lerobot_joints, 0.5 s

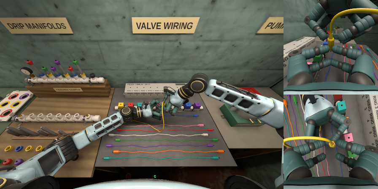R joints 69 61 -75 117 93 -67 65, 432 -131 138, 6 45 -89, 98 -21 -4, 22, tips 19 -19 109, 19 19 109, -19 19 109, -19 -19 109. L joints 29 23 -62 91 135 -25 -9, 439 -134 119, 19 -98 1, -98 -19 0, 3, tips 19 10 108, 19 -10 109, -19 -5 108, -19 5 108. Torso joints 694. Base. Head 0 49. Camera 131 -1 592, 66 0 -75, 0 -100 0
{"right_j1.pos": 69.3, "right_j2.pos": 61.1, "right_j3.pos": -75.4, "right_j4.pos": 117.5, "right_j5.pos": 92.5, "right_j6.pos": -67.4, "right_j7.pos": 65.5, "right_grip.pos": 20, "right_thumb_x.pos": 19.0, "right_thumb_y.pos": -19.4, "right_thumb_z.pos": 108.6, "right_index_x.pos": 18.6, "right_index_y.pos": 18.9, "right_index_z.pos": 109.0, "right_middle_x.pos": -18.6, "right_middle_y.pos": 19.2, "right_middle_z.pos": 108.8, "right_ring_x.pos": -18.6, "right_ring_y.pos": -19.2, "right_ring_z.pos": 108.8, "left_j1.pos": 28.8, "left_j2.pos": 22.9, "left_j3.pos": -61.6, "left_j4.pos": 90.7, "left_j5.pos": 134.6, "left_j6.pos": -24.8, "left_j7.pos": -9.4, "left_grip.pos": 3, "left_thumb_x.pos": 18.6, "left_thumb_y.pos": 9.6, "left_thumb_z.pos": 108.1, "left_index_x.pos": 18.6, "left_index_y.pos": -9.7, "left_index_z.pos": 108.6, "left_middle_x.pos": -18.6, "left_middle_y.pos": -4.8, "left_middle_z.pos": 107.8, "left_ring_x.pos": -18.6, "left_ring_y.pos": 4.8, "left_ring_z.pos": 107.8, "t1.pos": 694.1, "forward.pos": 0.0, "left.pos": 0.0, "turn_left.pos": 0.0, "pan.pos": -0.1, "tilt.pos": 48.7}

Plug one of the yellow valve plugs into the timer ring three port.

{"right_j1.pos": 73.6, "right_j2.pos": 55.6, "right_j3.pos": -78.5, "right_j4.pos": 118.7, "right_j5.pos": 83.3, "right_j6.pos": -76.9, "right_j7.pos": 80.2, "right_grip.pos": 20, "right_thumb_x.pos": 19.0, "right_thumb_y.pos": -19.5, "right_thumb_z.pos": 108.6, "right_index_x.pos": 18.6, "right_index_y.pos": 19.0, "right_index_z.pos": 108.9, "right_middle_x.pos": -18.6, "right_middle_y.pos": 19.4, "right_middle_z.pos": 108.6, "right_ring_x.pos": -18.6, "right_ring_y.pos": -19.5, "right_ring_z.pos": 108.6, "left_j1.pos": 28.8, "left_j2.pos": 22.9, "left_j3.pos": -61.6, "left_j4.pos": 90.8, "left_j5.pos": 134.6, "left_j6.pos": -24.8, "left_j7.pos": -9.4, "left_grip.pos": 0, "left_thumb_x.pos": 18.6, "left_thumb_y.pos": -2.2, "left_thumb_z.pos": 98.2, "left_index_x.pos": 18.6, "left_index_y.pos": 8.2, "left_index_z.pos": 91.9, "left_middle_x.pos": -18.6, "left_middle_y.pos": 12.2, "left_middle_z.pos": 90.8, "left_ring_x.pos": -18.6, "left_ring_y.pos": -12.2, "left_ring_z.pos": 90.8, "t1.pos": 694.1, "forward.pos": 0.0, "left.pos": -0.1, "turn_left.pos": 0.0, "pan.pos": -0.1, "tilt.pos": 48.7}
